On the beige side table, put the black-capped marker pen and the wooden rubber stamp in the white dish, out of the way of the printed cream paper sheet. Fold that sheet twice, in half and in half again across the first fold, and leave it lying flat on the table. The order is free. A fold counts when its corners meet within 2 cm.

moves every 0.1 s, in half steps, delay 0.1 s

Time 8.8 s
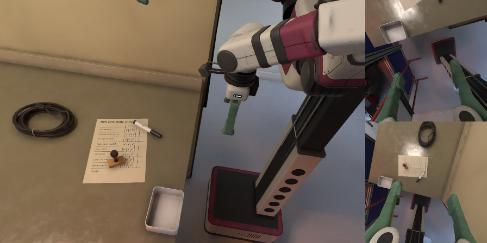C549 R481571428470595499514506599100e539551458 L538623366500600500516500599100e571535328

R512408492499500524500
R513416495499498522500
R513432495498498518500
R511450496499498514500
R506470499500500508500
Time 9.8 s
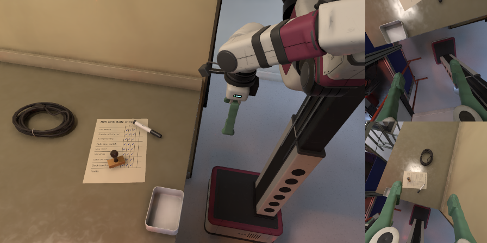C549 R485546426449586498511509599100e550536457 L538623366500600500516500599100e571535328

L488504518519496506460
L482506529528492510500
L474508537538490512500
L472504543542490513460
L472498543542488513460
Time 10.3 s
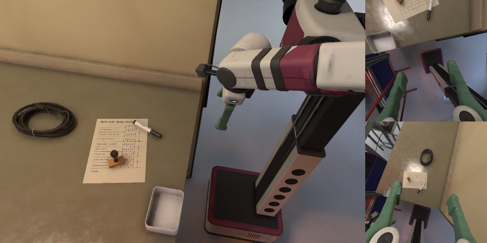C549 R485546427449586498511509599100e550536457 L533625373492596525510476596086e572545318

L472492545544488514500
R502500502 L472488545544486514500
L470484543545486512500
L470480543545486510500e504584474
L469476540545484508500e506570483
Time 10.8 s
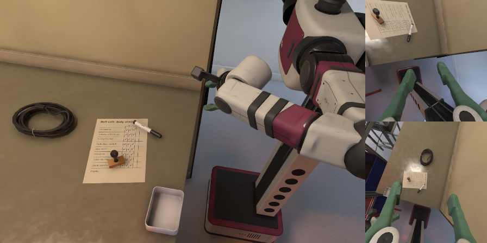C549 R485546426449586498511509599100e549537457 L526622385476576561504438579050e573571304

Re493506503 L472472537545484508500e507582487
L471466533547484508500e506596491
L469462530550484507500
L468460526550482505500
L469456520551482503500
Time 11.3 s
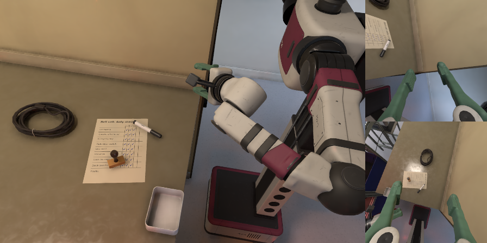C549 R485546427449586498511509599100e549537457 L517613394461541583498410543050e574596301

L470454516551482501500
L469452512551482499500
L469450503554482497500
L468452497556484496500
L467454491557484494500
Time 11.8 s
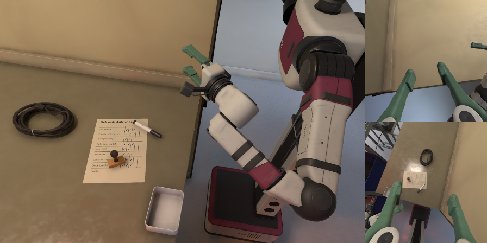C549 R485546427449586498511509599100e549537457 L508600397447498585493400494050e574621309

L466454485559484492500
L464456478561484491500
L463460472562484489500
L462466465564486487500
L461472461567488486500
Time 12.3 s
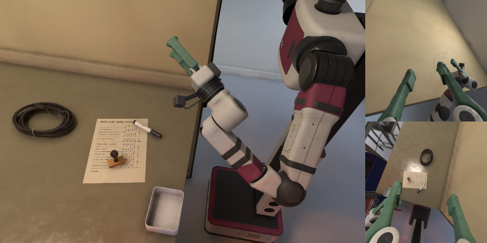C549 R485546426449586498511509599100e549537457 L498588391433460563489422439050e574642325

L460480457569490484500
L461488453569492484500e490536567
L461498453567494484500e490540584
L461508455567496486500e493540611
L457520460567498482500e492532621
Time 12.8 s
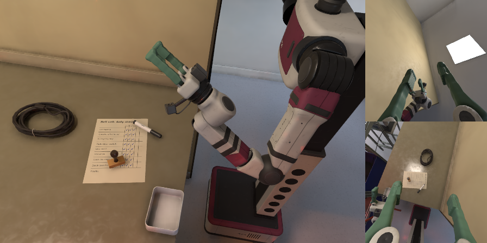C549 R485546426449586498511509599100e549537457 L487584379422443525486477404050e571655346

L457528464568498480500e488516594
L456538468568500480500e485504558
L457544470568502480500e486500546
L456552474568502480500e485498550
L454560484568502480500
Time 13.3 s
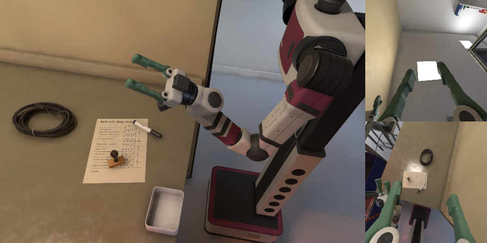C549 R485546427449586498511509599100e549537457 L475594370411454491487543411050e568659368

L454566494566502479500
L454572502566504479500
L457578509566504477500
L460582516565502475500
L462588525565500473500
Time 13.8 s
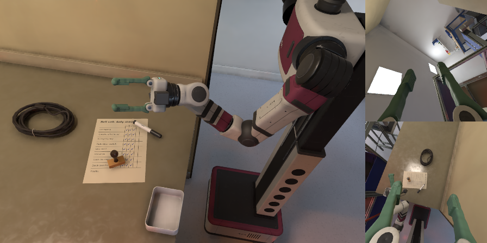C549 R485546427449586498511509599100e549537457 L462613370404486474499589455050e563657380

L464592533564500471500
L471594541562500468500
L476596546561496466500
L485596552559494464500
L492594556557492463500
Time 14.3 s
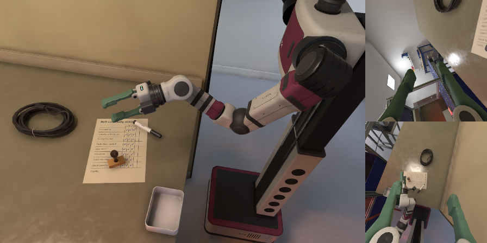C549 R485546427449586498511509599100e549537457 L454640381408530476528595513050e558653389

L502590558554490460500
L509588561550490458500
L521586564547486453500
L531584566543482450500
L541576566540480447500
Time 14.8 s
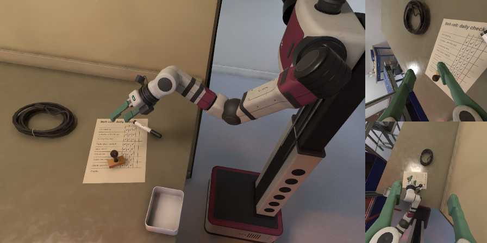C549 R485546426449586498511509599100e549537457 L457665398431572491555560558050e551648395

L552568564536480444500
L563558559531478441500
L568548554525478442500
L559530541516482452500
L544516526508486465500
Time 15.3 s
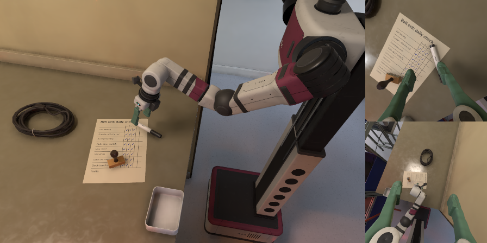C549 R485546427449586498511509599100e549537457 L473681414477597506558509581050e544641398

L522506511504494480500
L508502502
L500500500500500500500
hold
hold
